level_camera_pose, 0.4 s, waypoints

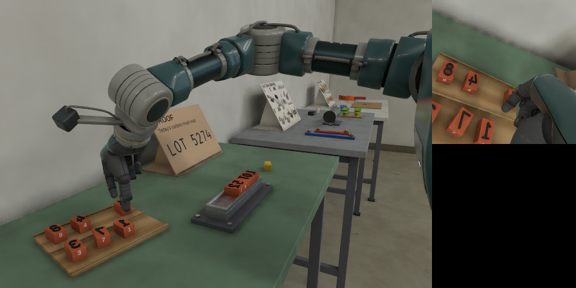R -184 237 525, -1 100 0, -57 0 82, 34, tips 15 13 124, 15 80 126, 6 44 74, -10 40 66, -22 39 59. Camera 1227, 0 25 97, 100 1 0
R454559381499600500443500582034t500500500i500500500m500500500r500500500l500500500

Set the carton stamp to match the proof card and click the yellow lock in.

R446563376499600499449500586034t500499500
